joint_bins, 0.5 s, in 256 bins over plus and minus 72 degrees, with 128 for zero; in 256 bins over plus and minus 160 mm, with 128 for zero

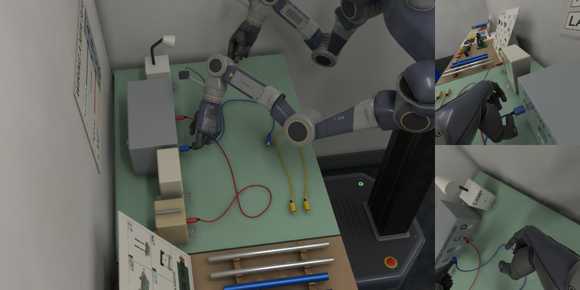R joints 68 27 -39 111 52 -104 87, 449 -276 139, 34 84 -41, 37 -53 -77, 15, tips 15 26 124, 15 68 125, 6 43 74, -10 40 66, -21 39 59. L joints -27 62 -32 40 -16 -106 136, 617 -5 86, 43 0 -90, 0 -100 -1, 18, tips 17 -24 106, 17 -70 108, 6 -43 74, -10 -40 66, -22 -39 59. Torso joints 530. Base. Camera 660 1023 1306, -7 -63 -77, -99 14 -2

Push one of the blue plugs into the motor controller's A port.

128 128 128 128 128 128 128 39 128 128 128 128 128 128 128 128 128 128 128 128 128 128 128 125 133 130 106 129 145 133 48 128 128 128 128 128 128 128 128 128 128 128 128 128 128 128 128 128 128 128
